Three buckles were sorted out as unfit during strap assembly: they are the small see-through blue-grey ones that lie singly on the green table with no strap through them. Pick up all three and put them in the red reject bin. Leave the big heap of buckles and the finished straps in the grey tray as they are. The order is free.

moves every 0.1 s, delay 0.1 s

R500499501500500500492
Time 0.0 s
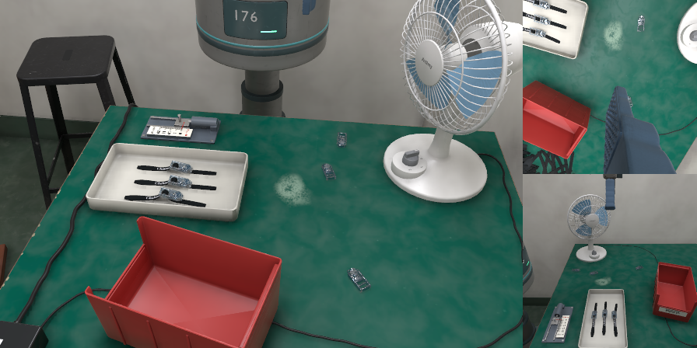C542 R514578421500600500599500489090e504463501

R500505507500497500500
R501515516500492499485
R503525525500487499500
R506532530500483499492
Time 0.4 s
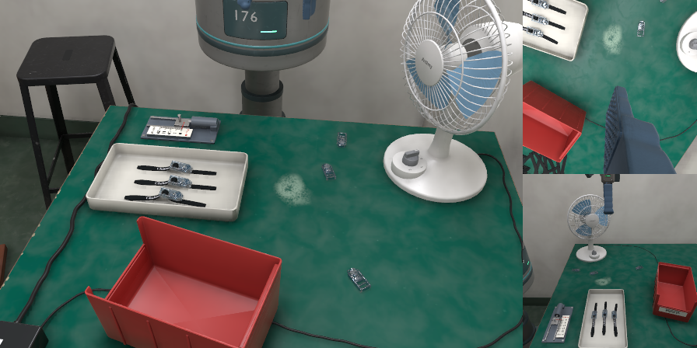C542 R514583424501600500600499497074e504462501

R508535532500481499500
R509536532500481498492
R510536532500481498500
R511536533500481498500
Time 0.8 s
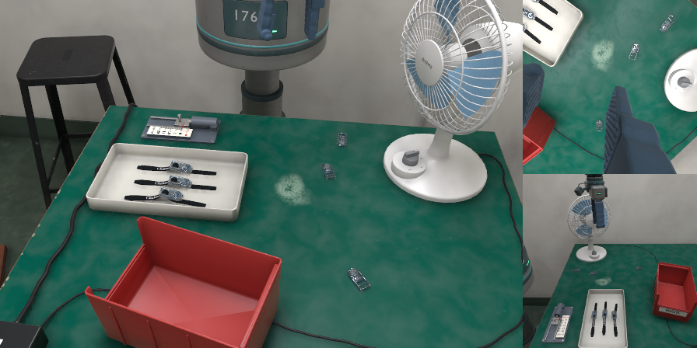C542 R518598437502600501597498523058e506463501

R512536532500481499500
R512537531501481499500
R513537530501481499500
R514537528501481498500
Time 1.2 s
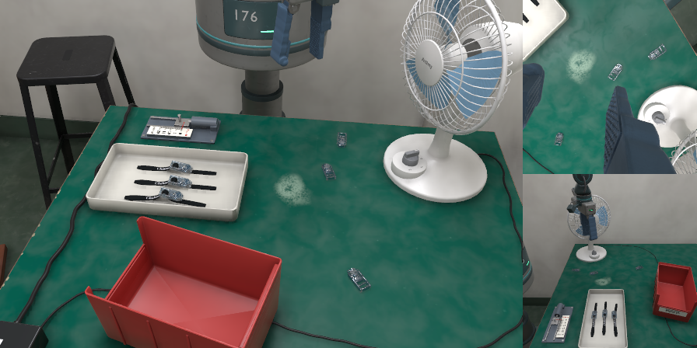C542 R522614450503600502587496549058e510466496

R515537527500481498500
R516537526501481498500
R516537525501481499500
R516537524501481499500
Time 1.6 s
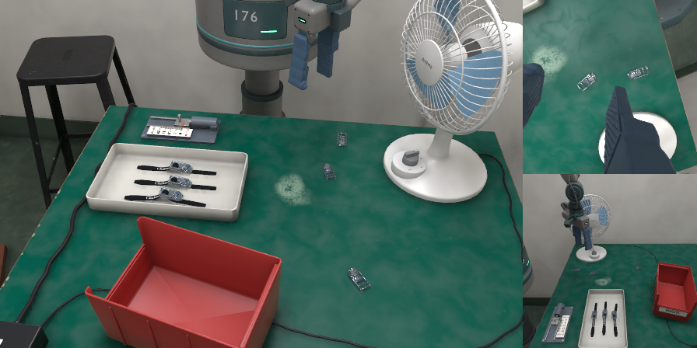C542 R529630461504600505570494571058e517474488

R516537524501481499500
R516537523501481498500
R515534520501483498500
R512529516501485499500
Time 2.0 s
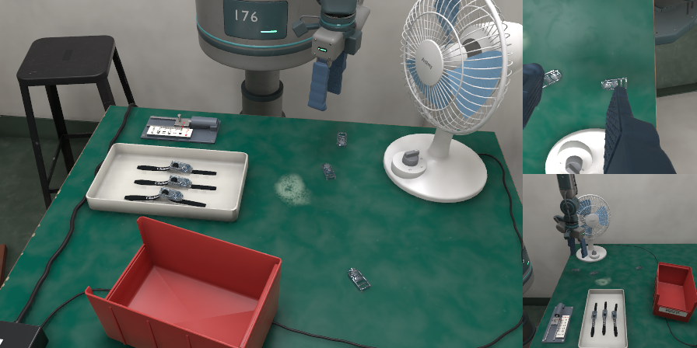C542 R536646470504600508548491587058e527486479

R511525514501486499500
R512526513501485499500
R514528512500483499500
R513525510500484498500
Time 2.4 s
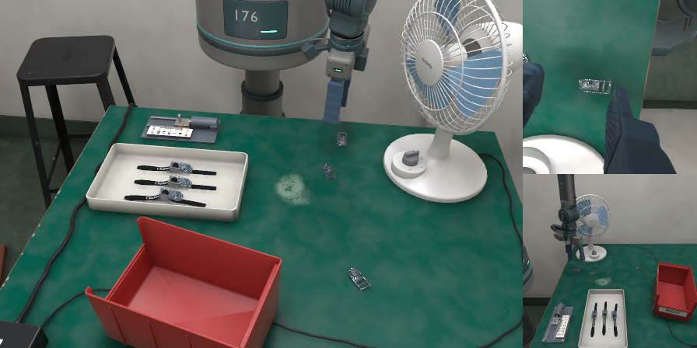C542 R541658475502599511529489595058e536497474

R510519507500488498500
R505510504
R502503502499498499500
hold
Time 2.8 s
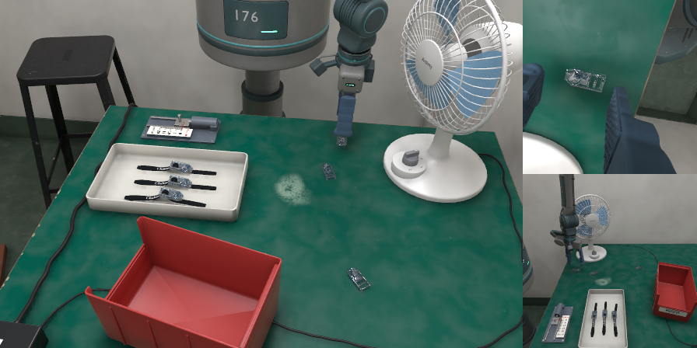C542 R545665478501599512515488598058e543506472

R499499502
hold
hold
hold
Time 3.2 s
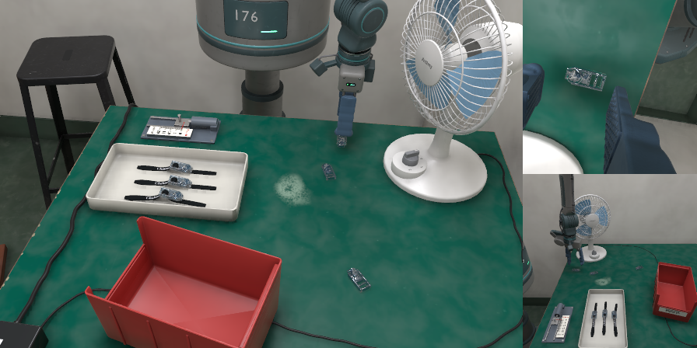C542 R545665478501599511515489598058e543506472

hold
R499509503
R500518504500501500500
R500524503
R500523502499501499500
R499518501499501499500
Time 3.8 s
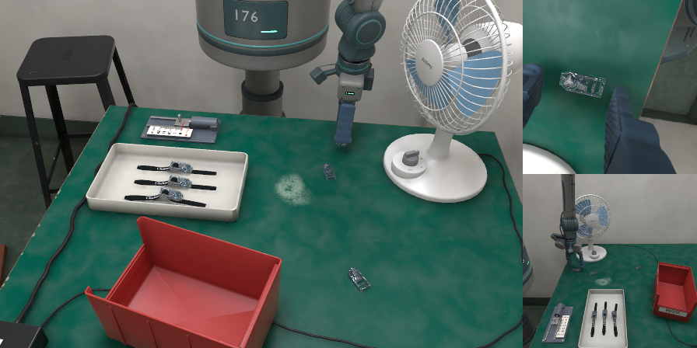C542 R545671478501599512516488598058e545512470

R499511501
R500505501
R500502501500500500500
hold
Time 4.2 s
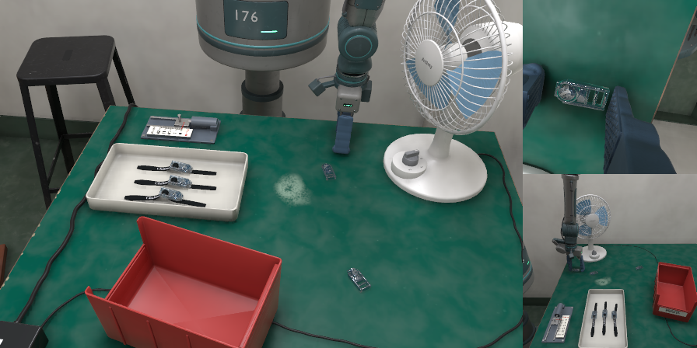C542 R545677478502599512516488598058e546518468

hold
hold
R499500502500499499479
hold
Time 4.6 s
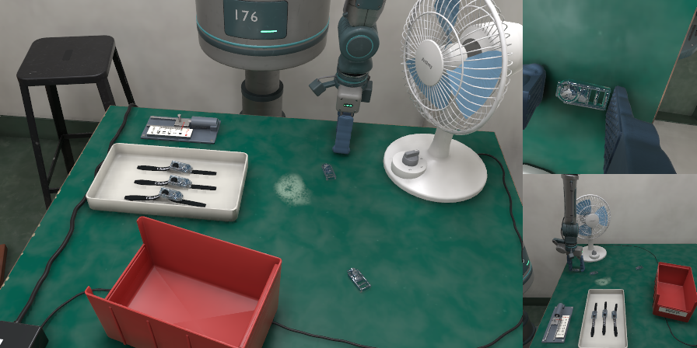C542 R546677478501599512517488598058e546518468

hold
hold
R498501505
hold
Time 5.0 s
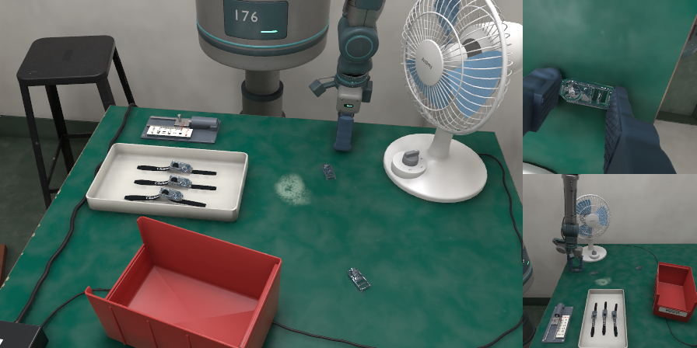C542 R546677478502599512516488598045e546518468

hold
hold
R498493504
R498486503499500500500
R496480500
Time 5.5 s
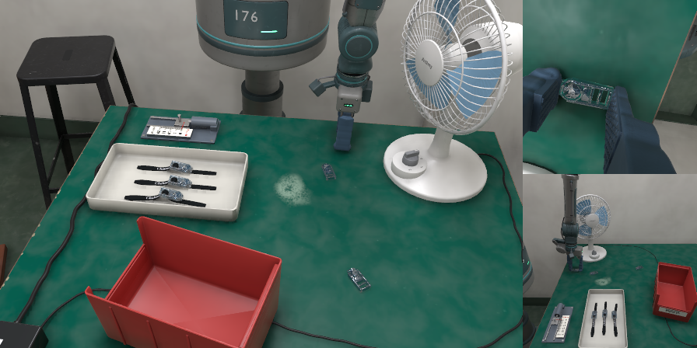C542 R546676478502599512516488598045e546517468

R494479498
R493478497
R492479495
R489481494
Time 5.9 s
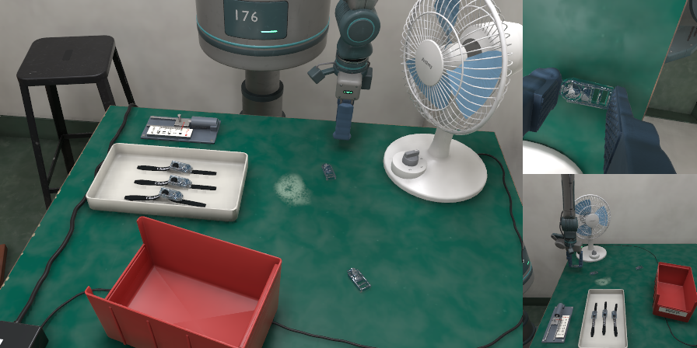C542 R544668476502599510516489598045e543509470

R490485494
R494492497
hold
R499500502
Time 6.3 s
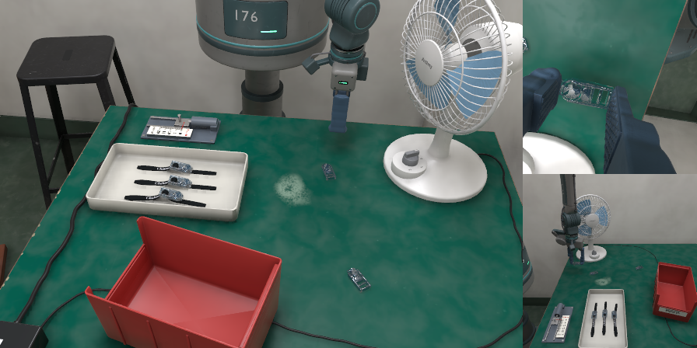C542 R541662474503599510516489598045e538503471

hold
hold
hold
hold
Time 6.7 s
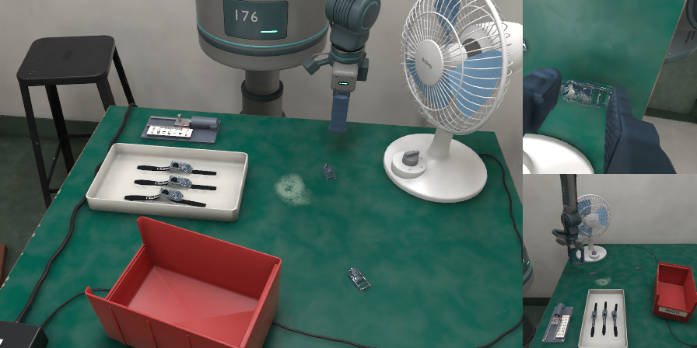C542 R541662474502599511516489598045e538503471

hold
R499498503
hold
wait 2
R489496491500501499500
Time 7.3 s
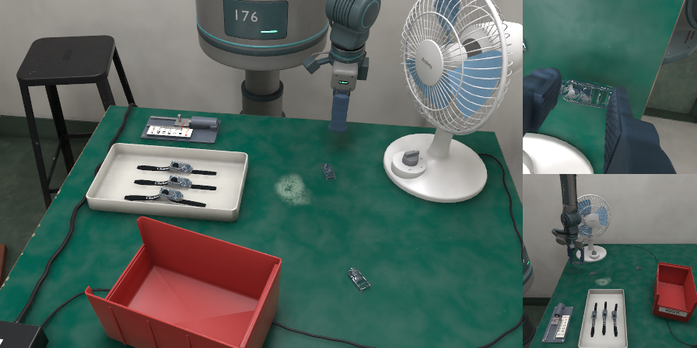C542 R541662474502599511516489598045e538503471

R480492479499501499500
R470488470499502499500
R466485468499502499500
R463483466499502499500
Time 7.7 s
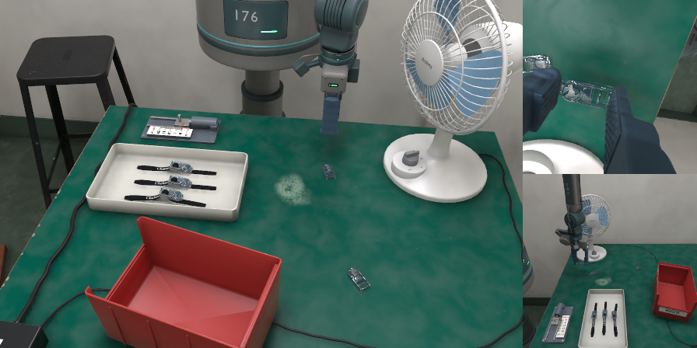C542 R535659466504599510517489598045e529500469

R464482464498502499500
R464482462
R465481460498502500500
R466480460498502499500
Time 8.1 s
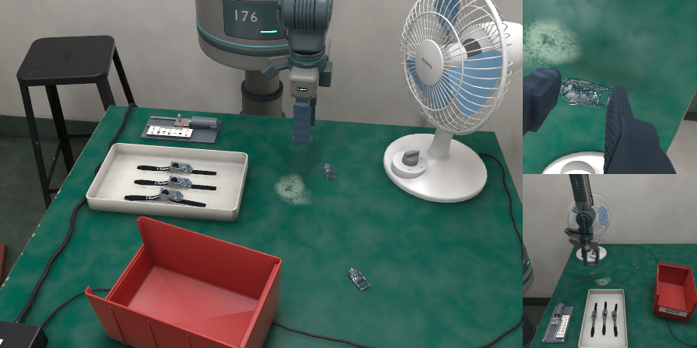C542 R520652450506599508520490598045e512495467

R466480461498502499500
R466480460498502499500
R467480460498502499500
R468480459498502499500
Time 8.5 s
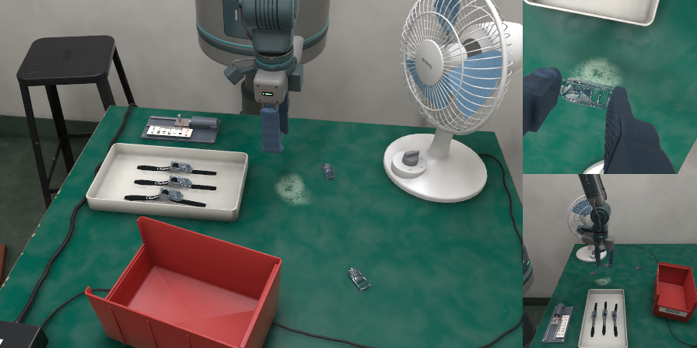C542 R506644433508599506523492597045e500493468

R469480459498502499500
R469482458499502499500
R469483458498502499500
R469483457498502499500
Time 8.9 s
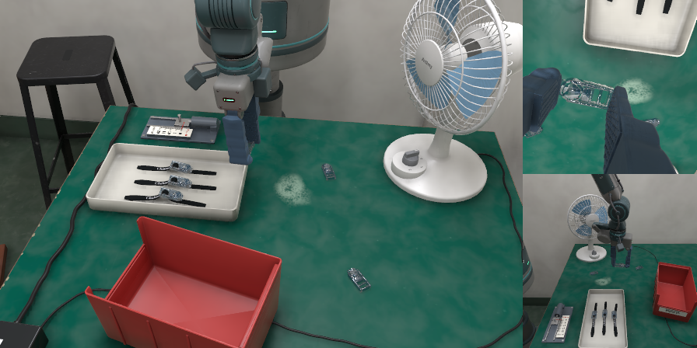C542 R493636416510599504525493596045e491494467

R469483458498502499500
R469484457498502499500
R470486457498502499500
R471489456498502499500
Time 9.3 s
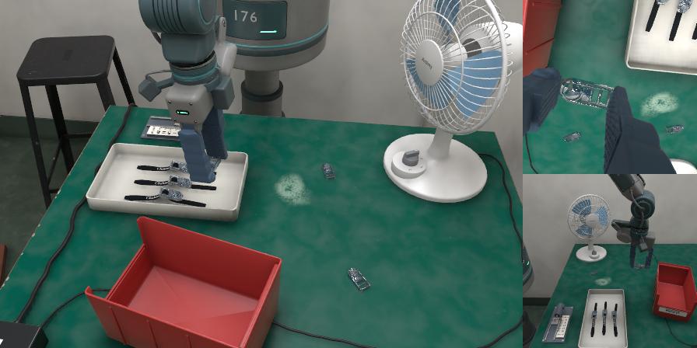C542 R480630397512599502528494596045e484500464

R473494454497502499500
R478504455497503499500
R484516459497503499500
R491531467
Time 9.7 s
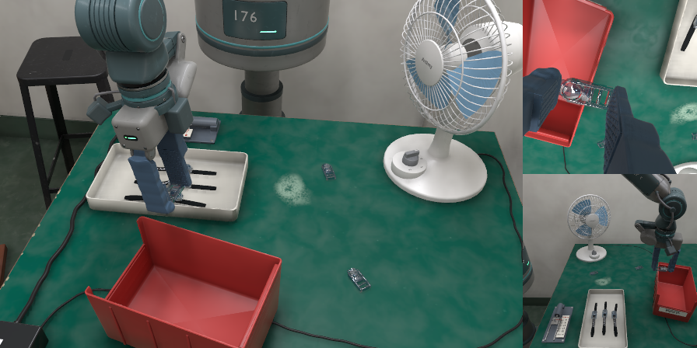C542 R469628378514599500531496595045e477515459

R498543476497502499500
R502552486497502499500
R502554493497503499500
R502555498497502499500
